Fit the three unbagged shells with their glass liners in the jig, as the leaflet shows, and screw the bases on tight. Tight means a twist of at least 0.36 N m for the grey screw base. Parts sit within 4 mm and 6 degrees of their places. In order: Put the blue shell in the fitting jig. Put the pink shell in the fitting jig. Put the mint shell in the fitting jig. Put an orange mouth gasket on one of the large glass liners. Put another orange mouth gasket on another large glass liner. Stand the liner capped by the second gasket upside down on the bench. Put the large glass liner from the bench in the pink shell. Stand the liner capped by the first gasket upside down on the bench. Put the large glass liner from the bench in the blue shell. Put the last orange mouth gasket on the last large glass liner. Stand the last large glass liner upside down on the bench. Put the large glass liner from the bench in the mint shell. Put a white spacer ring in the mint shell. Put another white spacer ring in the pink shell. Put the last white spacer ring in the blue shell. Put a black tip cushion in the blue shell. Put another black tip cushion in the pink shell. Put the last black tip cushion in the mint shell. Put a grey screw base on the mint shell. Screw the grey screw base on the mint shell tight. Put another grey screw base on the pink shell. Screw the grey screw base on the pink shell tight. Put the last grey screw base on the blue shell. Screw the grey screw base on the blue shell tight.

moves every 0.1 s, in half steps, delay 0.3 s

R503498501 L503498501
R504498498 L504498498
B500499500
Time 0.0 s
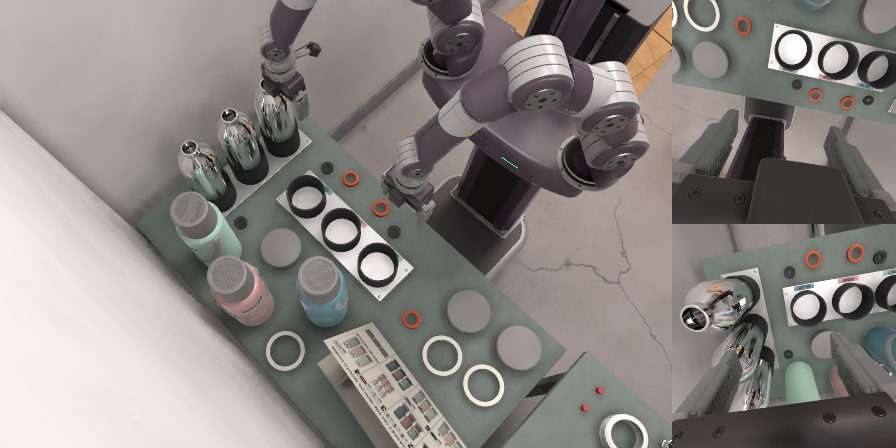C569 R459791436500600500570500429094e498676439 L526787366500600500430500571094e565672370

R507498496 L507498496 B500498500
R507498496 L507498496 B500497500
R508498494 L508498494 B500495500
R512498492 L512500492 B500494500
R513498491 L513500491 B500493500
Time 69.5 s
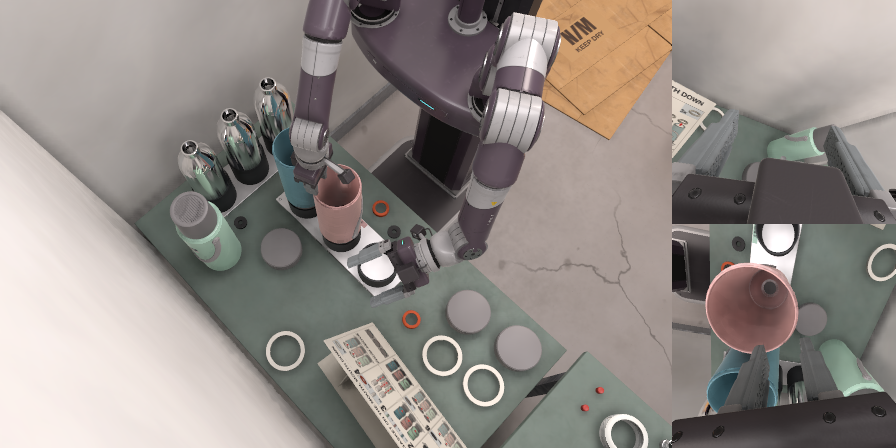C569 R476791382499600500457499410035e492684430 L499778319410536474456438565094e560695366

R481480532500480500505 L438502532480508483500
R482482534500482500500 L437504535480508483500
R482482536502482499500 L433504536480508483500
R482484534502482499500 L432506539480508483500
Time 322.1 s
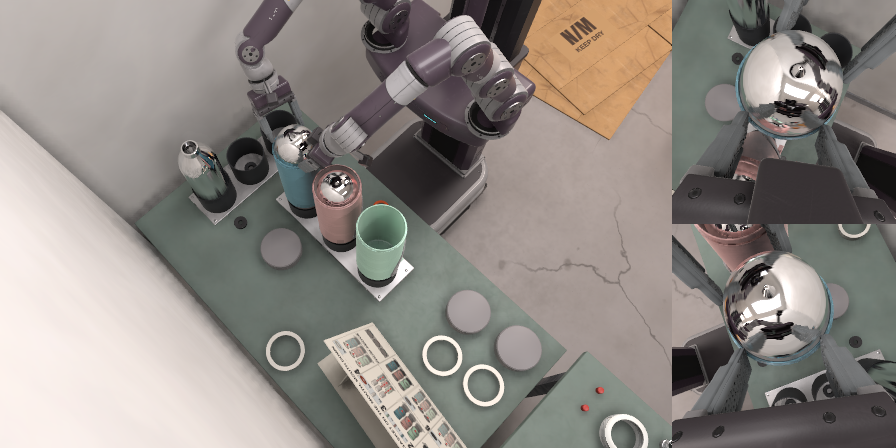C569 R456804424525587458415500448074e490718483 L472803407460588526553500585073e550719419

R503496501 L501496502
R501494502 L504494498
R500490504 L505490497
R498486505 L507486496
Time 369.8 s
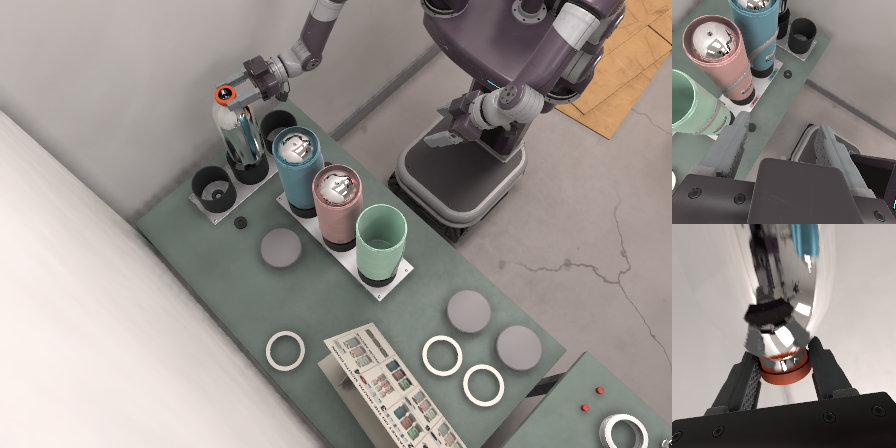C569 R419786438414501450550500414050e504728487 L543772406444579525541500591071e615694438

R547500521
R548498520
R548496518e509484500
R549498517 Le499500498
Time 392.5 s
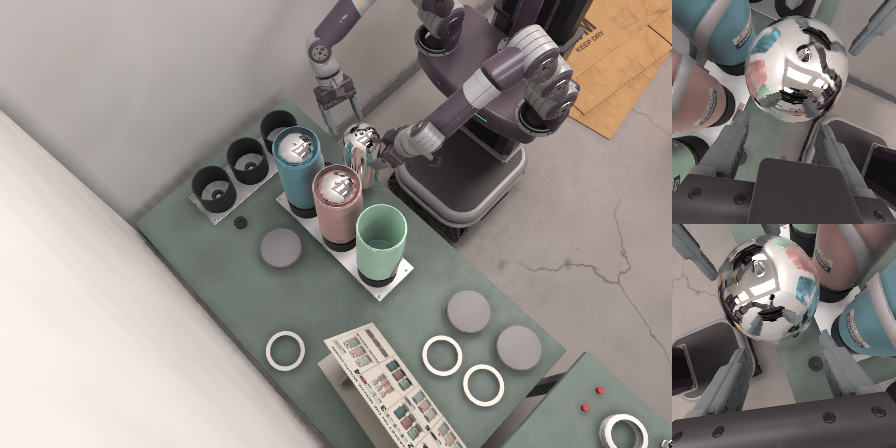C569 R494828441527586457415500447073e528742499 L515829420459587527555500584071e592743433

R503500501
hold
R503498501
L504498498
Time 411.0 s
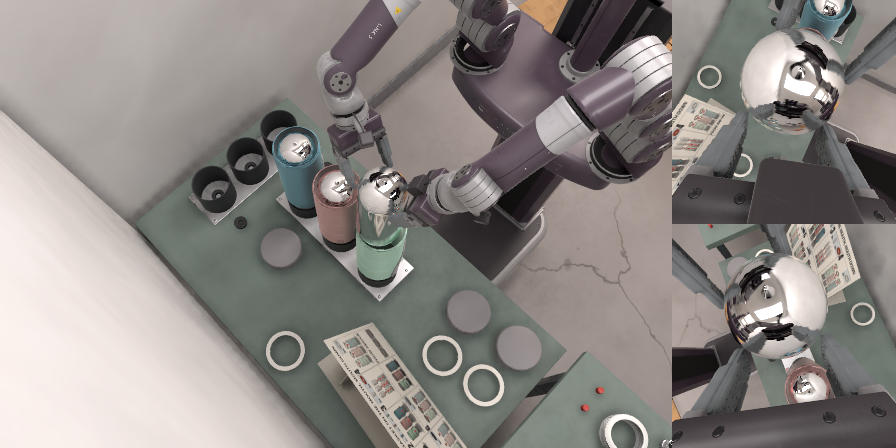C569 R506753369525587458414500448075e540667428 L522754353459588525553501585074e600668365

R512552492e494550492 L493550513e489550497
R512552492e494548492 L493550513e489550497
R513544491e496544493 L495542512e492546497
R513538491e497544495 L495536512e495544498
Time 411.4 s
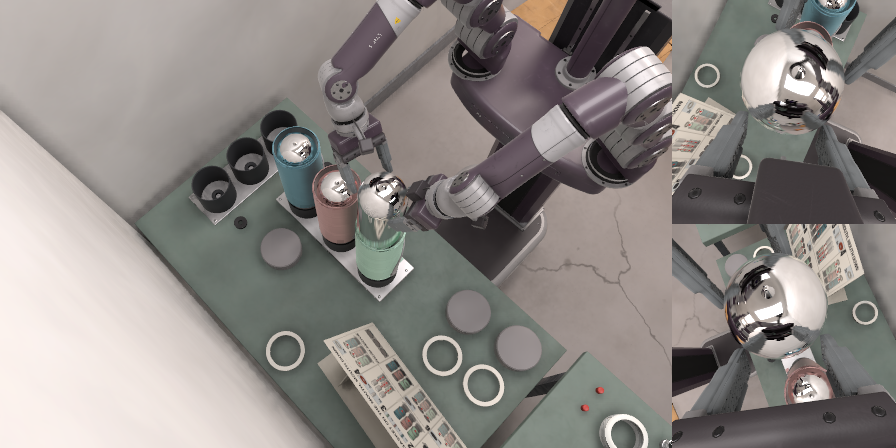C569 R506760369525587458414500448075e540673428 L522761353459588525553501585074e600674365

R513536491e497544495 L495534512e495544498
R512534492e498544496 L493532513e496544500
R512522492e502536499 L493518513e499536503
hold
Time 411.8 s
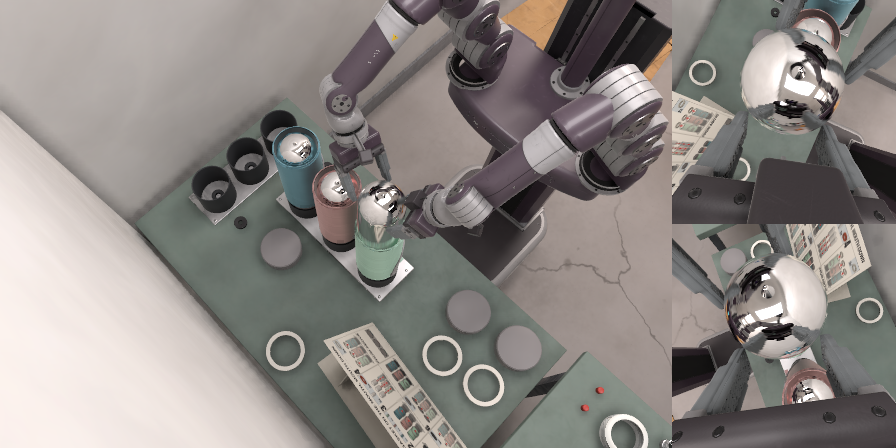C569 R506770369525587458414500448075e539682428 L522771353459588525553500585074e599684365

hold
hold
hold
hold
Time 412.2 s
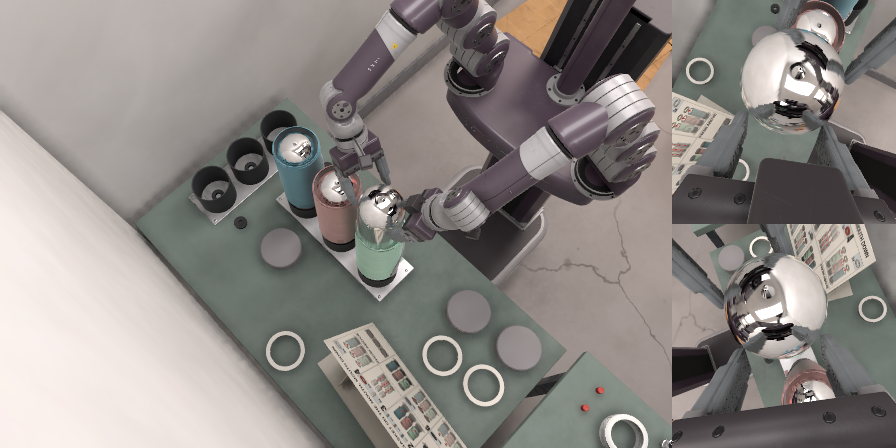C569 R506774369525587458414500448075e540689428 L522775353459588525553501585074e600690365

R511502490 L493500513
R513510491e497516495 L493510513e495518498
R513526491e498532496 L495524512e495534498
R513540491e497544495 L495536512e495544498
R512550492e494548492 L493546513e492548497
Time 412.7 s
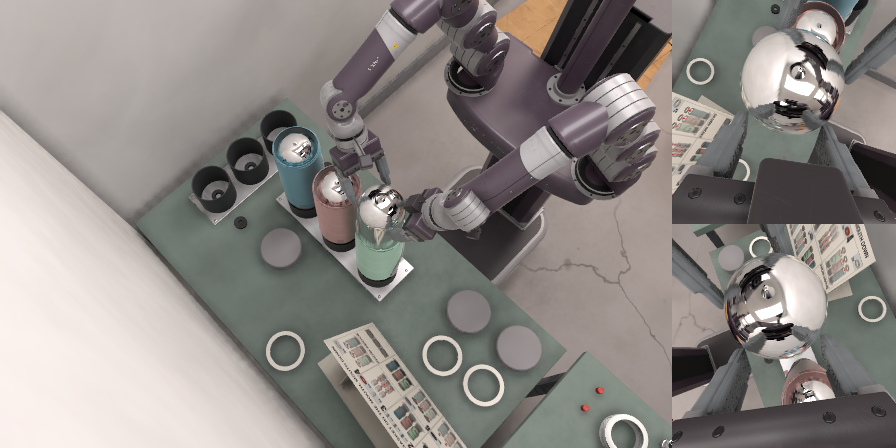C569 R506774369525587458414500448075e540689428 L522775353459588525553501585074e600690365

R512552492e494548492 L493550513e489548497
R512546492e496546493 L493544513e492548497
R513538491e497544495 L495538512e495546498
R513538491e497544495 L495536512e495544498
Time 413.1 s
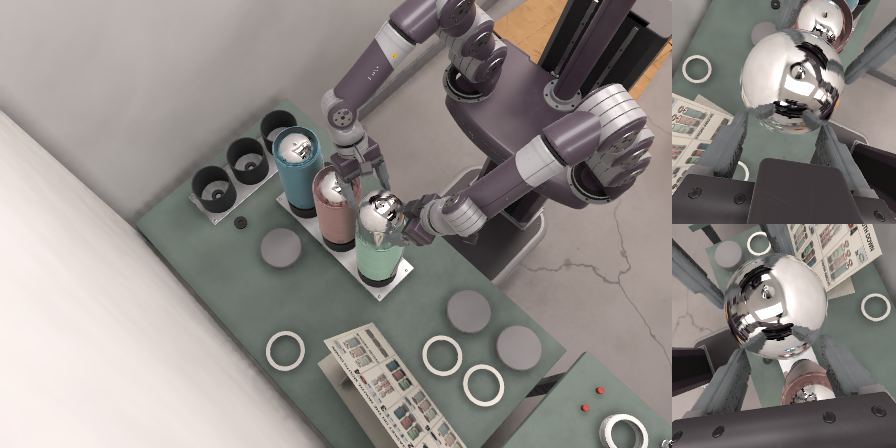C569 R506783369525587458414500448075e539696428 L522784353459588525553501585074e600698365

R513540491e497546495 L495538512e493544499
R512540492e497546495 L493538513e493546499
R511538490e497544495 L493538513e495546498
R512536492e498542496 L493534513e496544500
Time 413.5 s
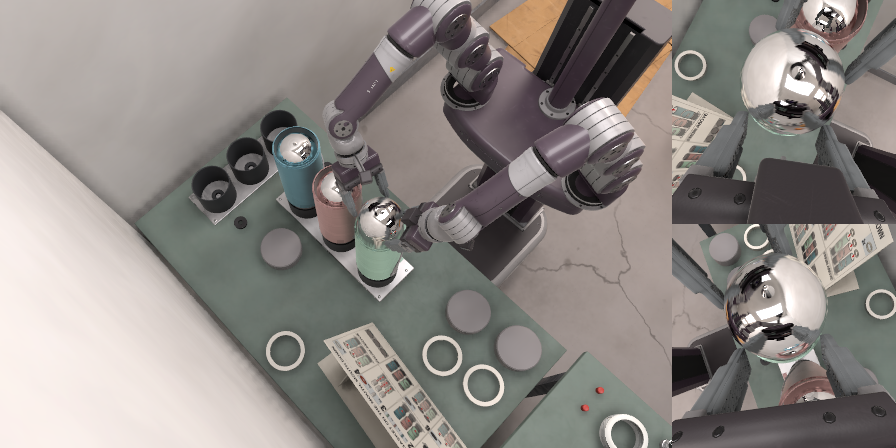C569 R506792369525587458414500448075e539706428 L522793353459588525553500585074e599707364

R512526492e502540499 L493524513e498542501
R512512492 L493510513
hold
hold
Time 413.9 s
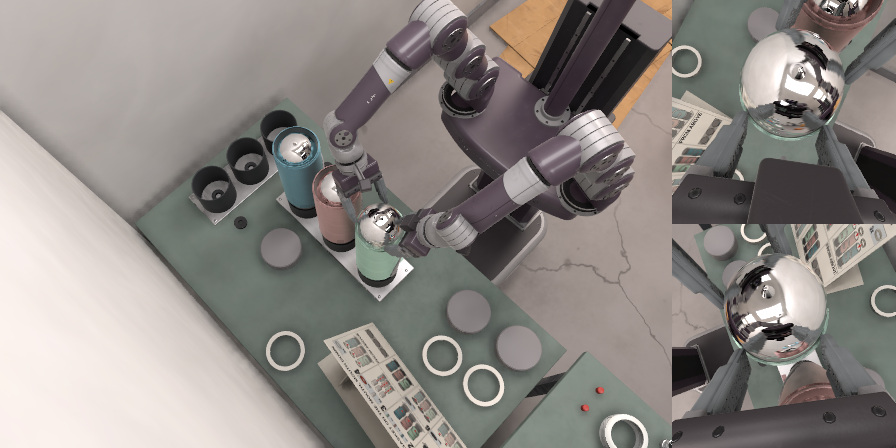C569 R506801369525587458414500448075e539715428 L522802353459588525553500585074e599716365

hold
hold
R512500492498498496514 L493498513504504503514
hold
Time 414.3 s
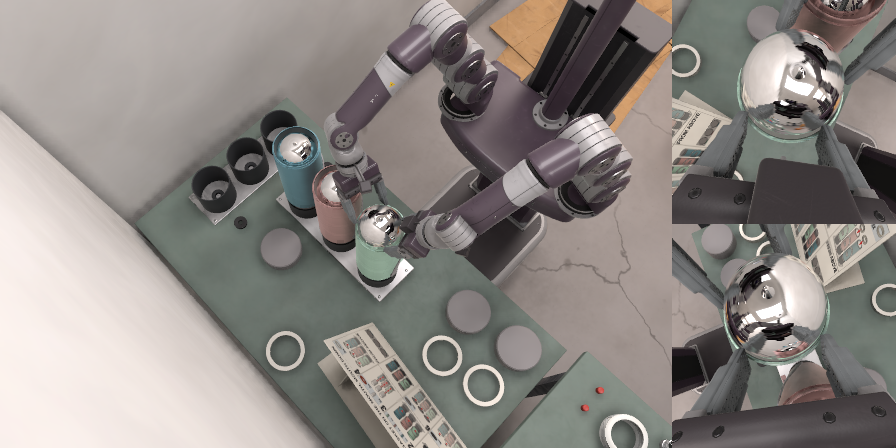C569 R506803369525587458414500448075e540717428 L522804353459588525553500585074e600719365

R506500495497498499491 L496500506502504504508
L503500501501502502500
hold
hold
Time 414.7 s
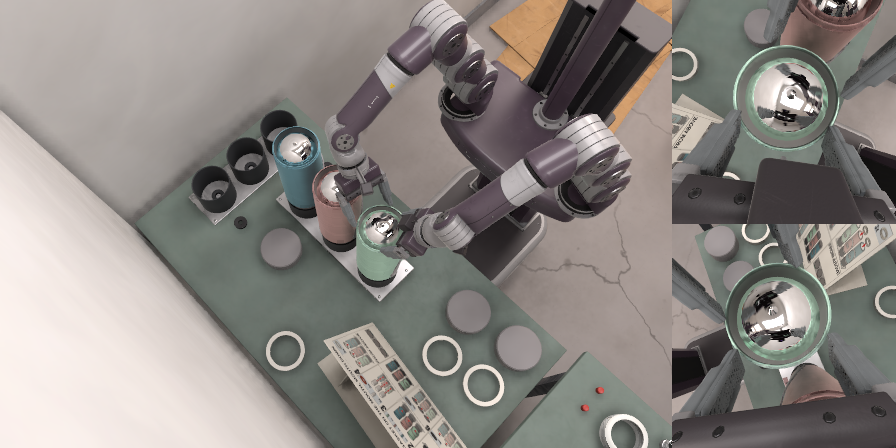C569 R507803368526587458415500448089e540717428 L520803354459587527554500584086e599719365

R501498502500500500505 L503504501500500500504
hold
hold
hold
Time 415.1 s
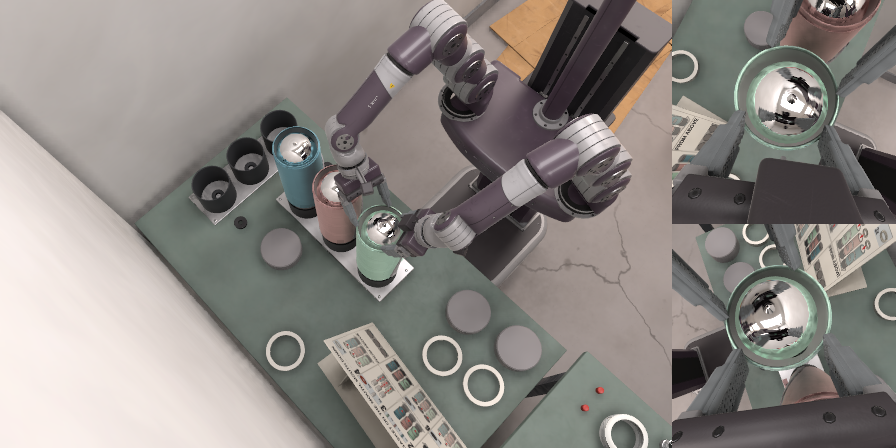C569 R507803368526587457415500448081e539717428 L521803354458587527554500584080e599719365

R500498500500500500505 L503500501500500500505
R501500502
R499498503 L504496498
R498494505 L507494496
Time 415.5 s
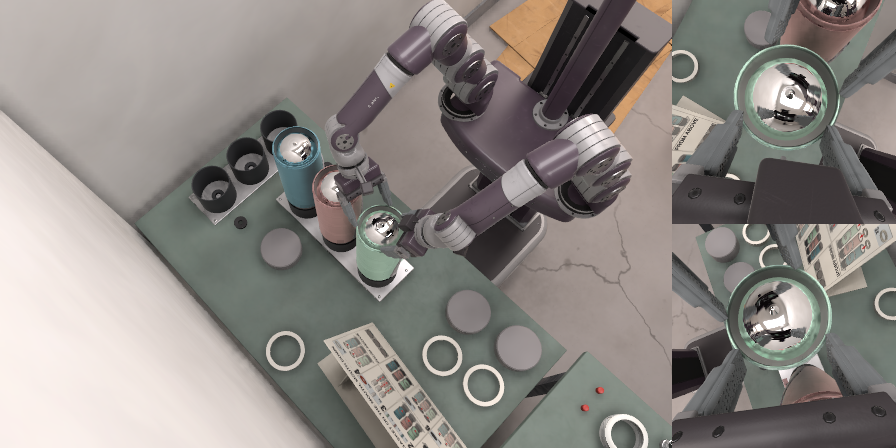C569 R507803368526587457415500448090e540717428 L521804354458587527554500584090e599719365

R498490505 L509490495
R496484506 L509484495
R496478506 L507478496
R496476506 L504476495
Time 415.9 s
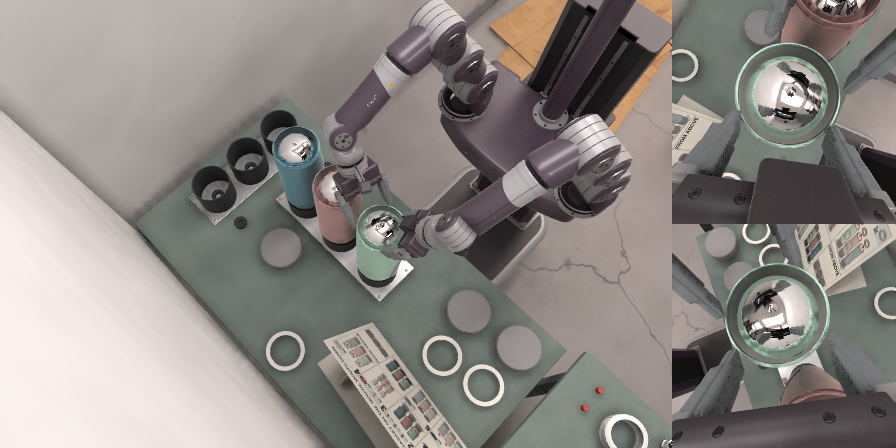C569 R506803368526587457415500448090e539717428 L521803354458587527554500584089e600719365

R500480504 L503480496
R501484502 L504484498
R500488500 L504488500
L503494501
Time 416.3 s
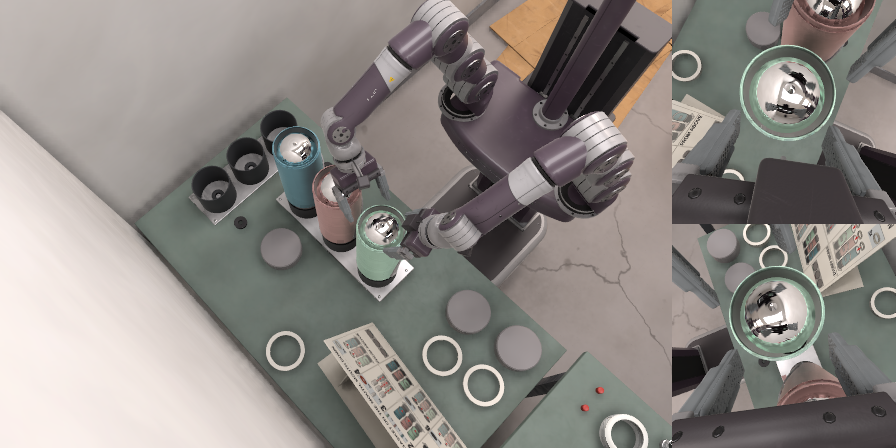C569 R505798370526587457415500448090e540717429 L522799353458587527554500584089e602718365

hold
hold
R503498501 L513498491500496500496
L530500480500492500486
R503496501 L551504463499486498500
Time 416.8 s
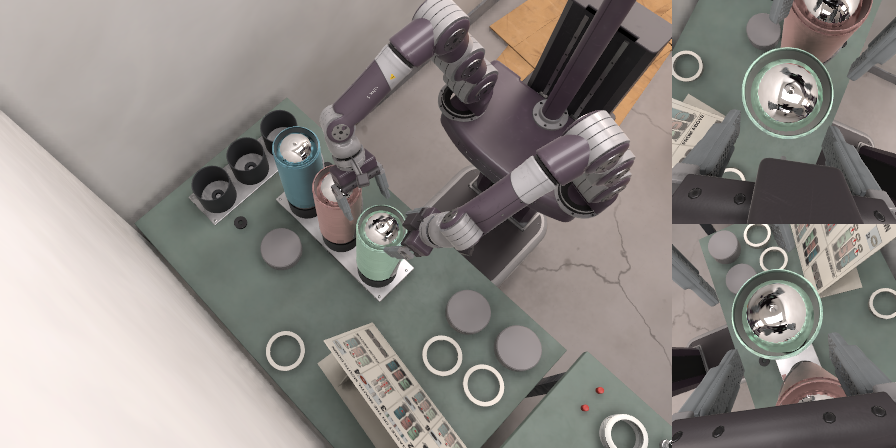C569 R505797370526587457415500448090e541716430 L522797352458587527554500584089e603717365

R502494504497498499500 L564510449499480498492
R500494504 L564516445499478498500
R499494503 L559524448498476496496
R499494503499500498500 L551536449498472496500
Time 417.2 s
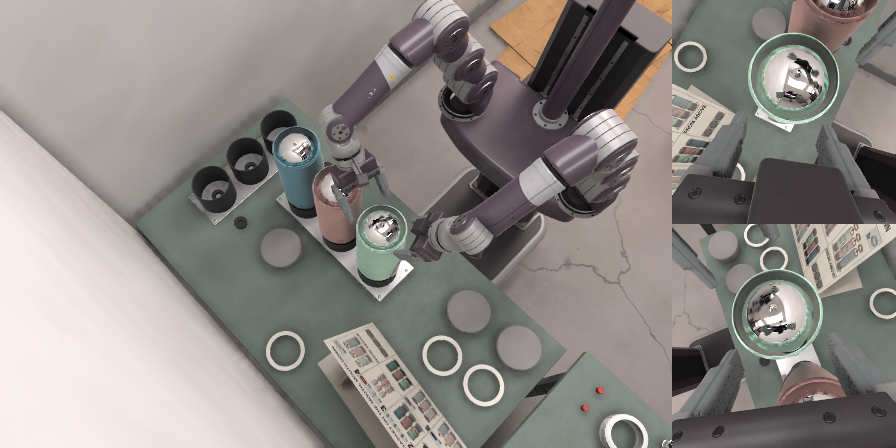C569 R505796370526587457415500448090e541716430 L528798348457587524549500587075e606716365

R499496503497500499503 L545550452498470496496
R501496502 L541562452498470496500
R501496502499500498496 L535570455498470496495
R500494504499500498500 L531578459499468498500
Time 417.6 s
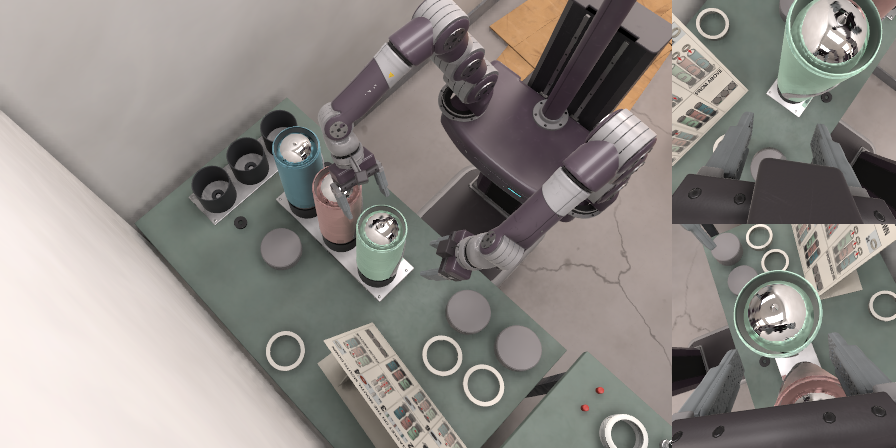C569 R505795370528586457415500447090e540716430 L540803337454588516532500595063e612714363

R500496504497500499500 L527584464499468498496
R499496503 L524588468498468496500
R499494503 L520588469498470496497
L517586471499470498500
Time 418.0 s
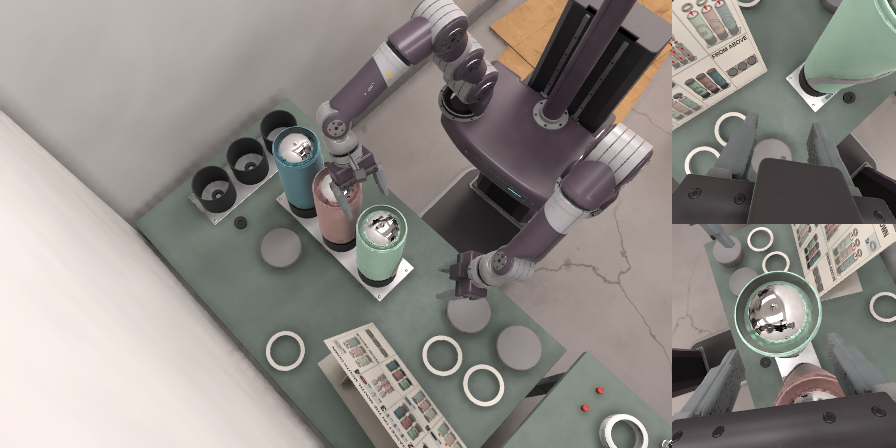C569 R504795371528585456415501447089e540716431 L548818327453588505510500599054e610717358

R501496502497500499500 L514582475499472498497
R500494504497498499503 L509582478498472496500e471560474
L505586479498472496497
R499494503499500498500 L502590479499472498500
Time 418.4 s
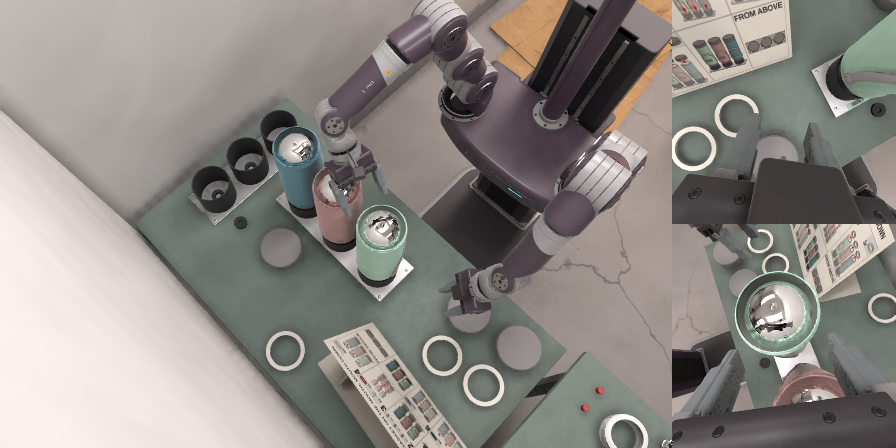C569 R504794371529584455415500447089e540716431 L551835321455589496491499600047e604727349

R499494503497500499496 L499592476499474498497
R499494503497500499500 L495590478499474498500
R499496503 L494586480499476498500
R499496503 L494564488499482498500
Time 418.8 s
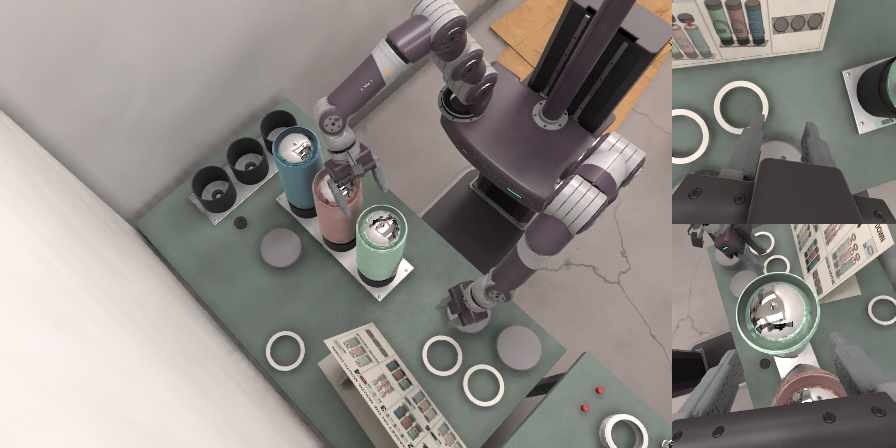C569 R504793371530584454416500446092e540717432 L552856315459590486468500595041e599742345

L494540492500488500500
R504498503 L497518495
hold
hold
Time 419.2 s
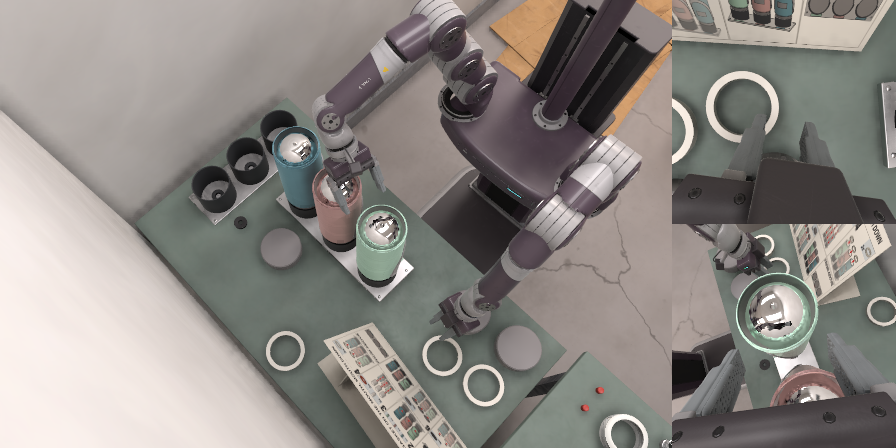C569 R503793372530583453416500446088e540717432 L551874310463591480453500588038e595759344

hold
hold
hold
hold
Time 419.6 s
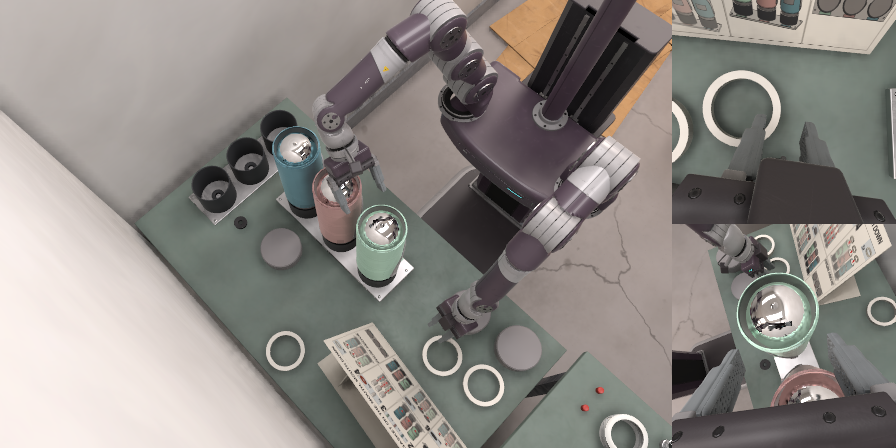C569 R503793372530583453416500446088e540717432 L551876310463591479451500587038e595762344

R501498502 L498498501
hold
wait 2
L501504497500500500503
L500512496500500500497
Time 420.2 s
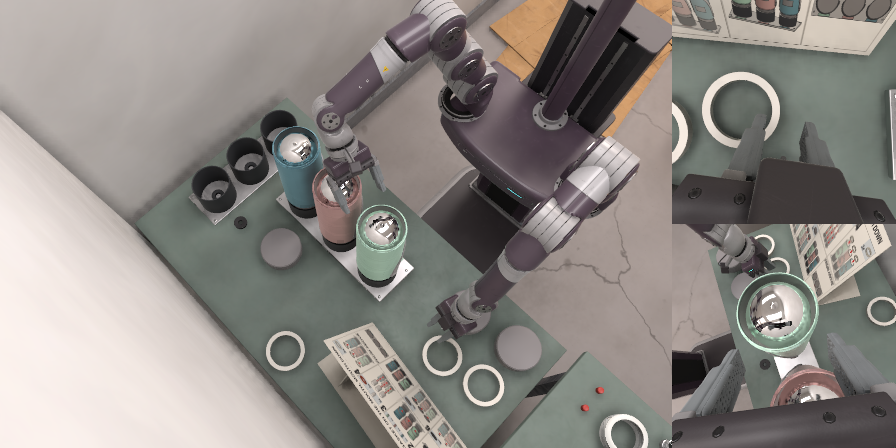C569 R503793372530583453416500446088e540717432 L550876310463591479451500587038e595762344

L497524490
L495532487500500500494
L495536487
L495534489
L495536494
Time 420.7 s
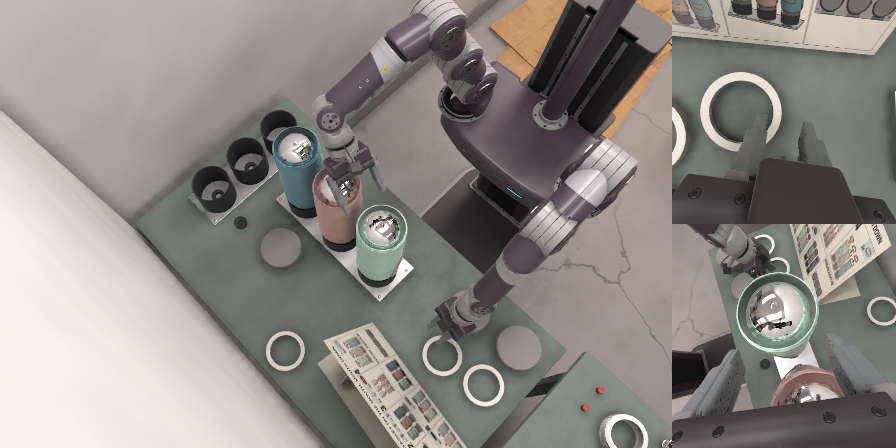C569 R503793372530583453416500446088e540717432 L550879308463591480451500587035e594765342

L496534497
L497524499
L500514500498500501503
L501506502
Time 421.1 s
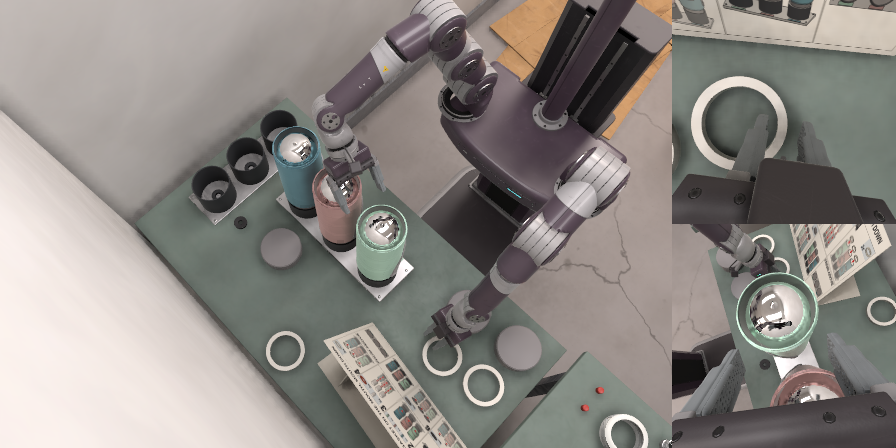C569 R503793372530583453416500446088e540717432 L548887306463591480451500587034e592773340

L501500502500500500495
hold
hold
hold
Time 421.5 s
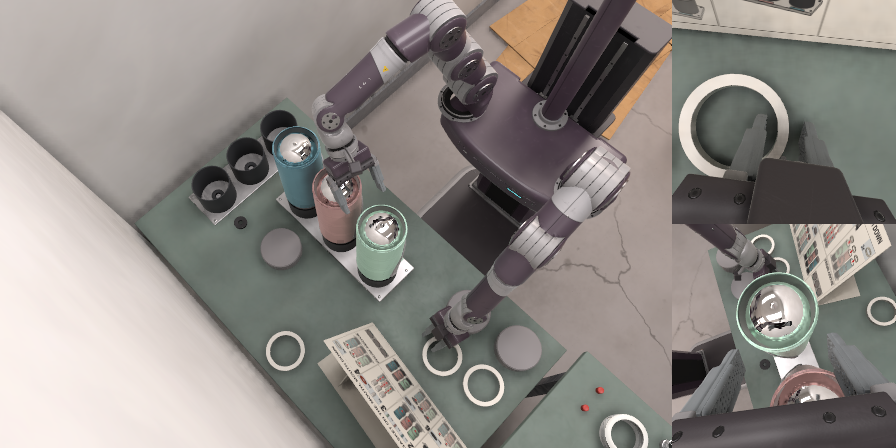C569 R503793372530583453416500446088e540717432 L548892306463591479451500587037e592777340

hold
L500498500498500501468
hold
L503498501500500500500
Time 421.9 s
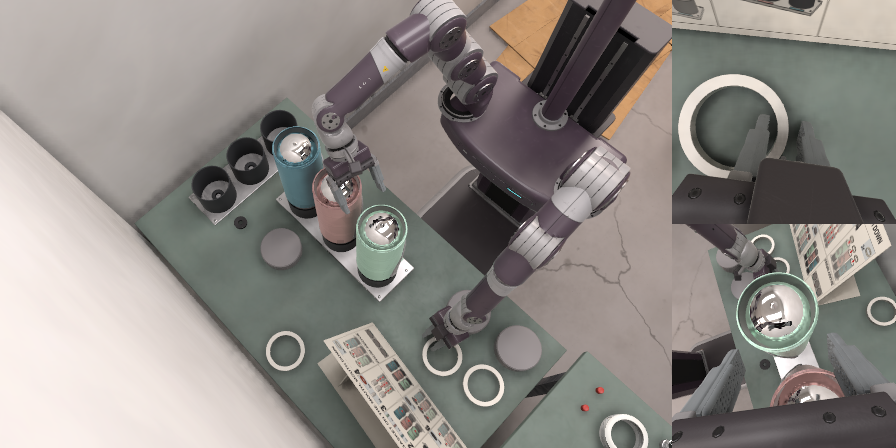C569 R503793372530583453416500446088e540717432 L548892306464591480451500587032e592777340

hold
hold
hold
L502486504
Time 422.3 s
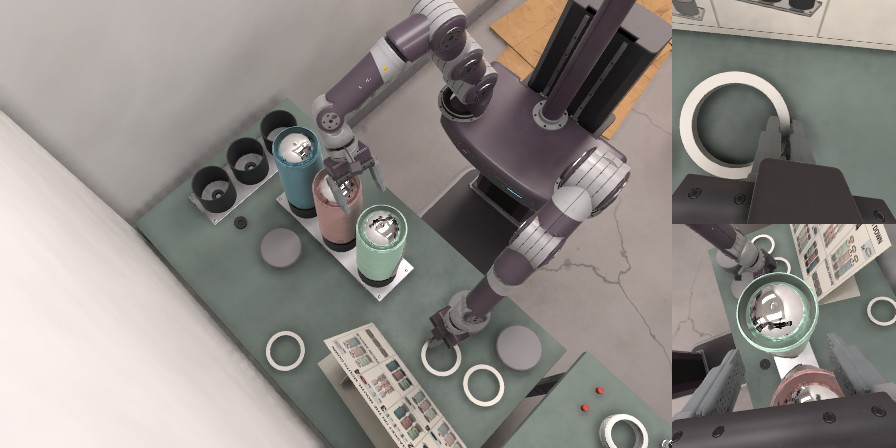C569 R503793372530583453416500446088e540717432 L548892306463591479451500587012e592777340

L503468505
L507444510
L507424514
L502414521500504500500e499412507
Re496500497 L498412528502508499500
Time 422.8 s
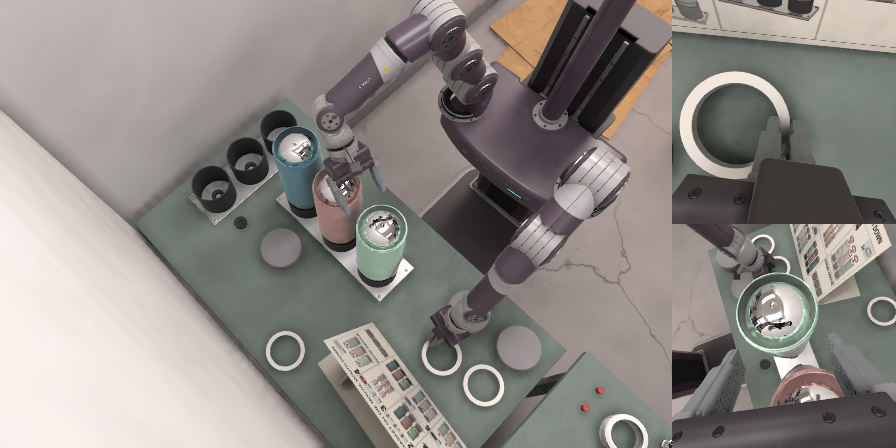C569 R503793372530583453416500446088e540717432 L548888306463591479451500587012e593774341

R500500500 L492416533502510499500
L491420543502514499500
L487414545500518500500
L486414548500518500500
